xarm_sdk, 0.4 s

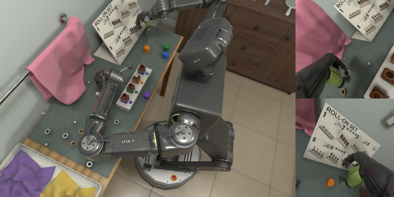R 352 -427 983, 0 1 -100, 91 -42 -1, 33, tips 15 23 124, 23 71 125, 6 71 125, -10 41 66, -21 39 60. L 438 -45 921, 0 0 -100, -83 56 0, 9, tips 15 -29 124, 16 -59 126, 7 -45 63, -11 -42 56, -22 -42 51. Base. Camera 141 491 1836, 7 -49 -87, -97 -25 6
right.set_servo_cartesian([351.5, -426.8, 982.6, -179.7, -0.2, 65.0])
right.set_gripper_position(291)
right.move_thumb(15.1, 22.9, 124.4)
right.move_index(23.4, 70.7, 125.1)
right.move_middle(6.3, 70.8, 125.0)
right.move_ring(-9.7, 40.6, 65.7)
right.move_little(-21.3, 39.2, 59.6)
left.set_servo_cartesian([438.3, -44.8, 921.4, -179.9, 0.1, -124.0])
left.set_gripper_position(76)
left.move_thumb(15.3, -28.6, 124.4)
left.move_index(16.0, -59.2, 125.5)
left.move_middle(6.7, -45.1, 62.9)
left.move_ring(-10.5, -42.4, 55.9)
left.move_little(-22.0, -42.2, 50.7)
base.move(0.0, 0.0, 0.0)

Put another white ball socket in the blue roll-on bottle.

right.set_servo_cartesian([351.5, -426.7, 982.5, -179.7, -0.2, 65.0])
right.set_gripper_position(292)
right.move_thumb(15.2, 22.7, 124.4)
right.move_index(23.6, 70.4, 125.0)
right.move_middle(6.3, 71.1, 125.8)
right.move_ring(-9.7, 40.6, 65.5)
right.move_little(-21.1, 38.6, 59.3)
left.set_servo_cartesian([390.3, -127.1, 932.0, -180.0, -0.1, -131.1])
left.set_gripper_position(0)
left.move_thumb(16.8, -38.6, 122.0)
left.move_index(17.7, -49.0, 122.2)
left.move_middle(6.7, -45.2, 62.9)
left.move_ring(-10.7, -42.6, 55.6)
left.move_little(-21.5, -42.1, 50.7)
